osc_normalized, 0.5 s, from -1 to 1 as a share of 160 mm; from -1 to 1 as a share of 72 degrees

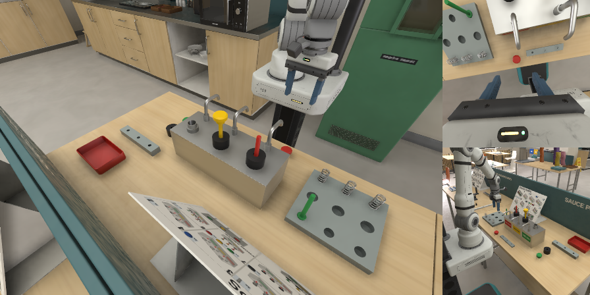R 360 171 259, 0 0 -100, -10 -99 0, 68. Base. Camera 903 322 556, -55 -46 -70, -63 78 -2

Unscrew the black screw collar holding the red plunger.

[0.406, -0.032, 0.039, -0.004, -0.002, -0.258, -0.24, 0.000, 0.000, 0.000]
